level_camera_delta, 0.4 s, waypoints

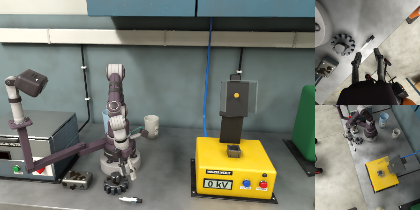R -97 512 679, 12 99 3, 77 -8 -63, 35. Camera 1534, 0 37 93, 100 0 0

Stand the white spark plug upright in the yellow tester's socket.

R484527502507556487494
